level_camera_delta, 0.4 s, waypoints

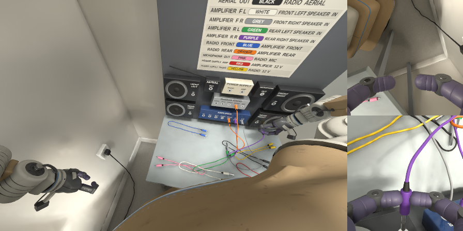R 512 601 362, -38 92 13, -91 -40 14, 6, tips 0 -11 129, 0 12 129. L -329 537 100, 11 98 17, -85 0 53, 21, tips 0 19 130, 0 -19 131. Base. Head -26 50. Camera 711, 0 77 63, 100 0 0

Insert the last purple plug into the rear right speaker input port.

R496514514501501499494t500513491i500479486 L500500500500500500501t500500500i500500500 B500500500 E500500
